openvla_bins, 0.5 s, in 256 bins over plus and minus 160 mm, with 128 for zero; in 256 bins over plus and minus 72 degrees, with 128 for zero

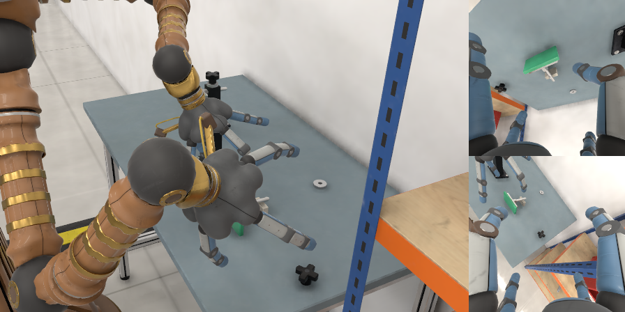R 36 83 874, 44 23 87, 72 49 -49, 195, tips 0 -110 179, 109 0 179, 0 109 179, -109 0 179. L -12 18 1250, 43 76 48, -63 -13 77, 142, tips 0 81 179, 144 0 159, 0 -81 179, -145 0 158. Base. Camera 826, 2 -86 -52

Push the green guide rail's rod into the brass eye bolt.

128 128 128 128 128 128 255 128 128 128 128 128 128 128 128 128 128 128 128 130 158 131 148 138 148 185 128 128 128 128 128 128 128 128 128 128 128 128 128 128 128
